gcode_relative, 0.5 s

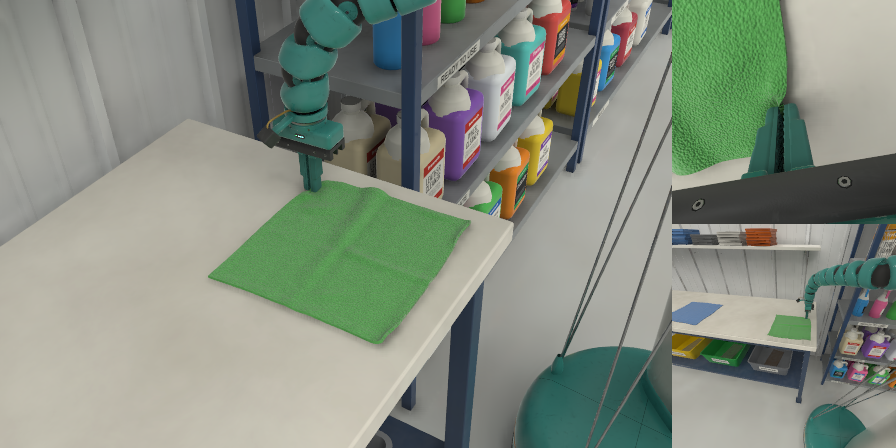R 686 -140 16, 0 0 -100, 73 -68 0, 3. Camera 831 920 769, -13 -77 -62, -98 21 -5

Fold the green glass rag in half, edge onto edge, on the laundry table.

G91 G1 X-0.6 Y0.1 Z-0.2 A0.0 B0.0 C0.0 S6.1
